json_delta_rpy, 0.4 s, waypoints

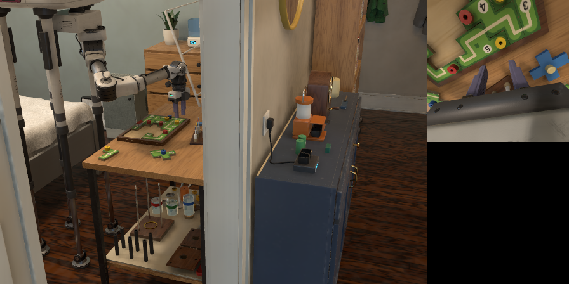R 667 28 64, 0 -1 -100, 26 97 -1, 41. Base. Camera 1566 -1974 820, -32 87 -38, 94 34 -1

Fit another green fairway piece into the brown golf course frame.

{"arm": {"position": {"x": 65.1, "y": 85.1, "z": -1.0}, "rotation": {"roll": 0.5, "pitch": -0.2, "yaw": 6.9}}, "base": {"forward": -0.1, "left": 0.0, "turn_left": 0.0}}
